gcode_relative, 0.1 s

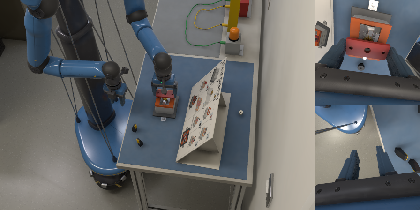R 253 -115 114, 0 0 -100, 94 34 0, 38. L 390 58 110, 1 0 -100, -86 -51 -1, 86. Base. Camera 1196 -787 1682, -41 40 -82, 75 65 -6

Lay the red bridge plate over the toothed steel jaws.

T2 G91 G1 X0.2 Y-0.6 Z-1.2 A0.0 B0.0 C-0.2 S75.8
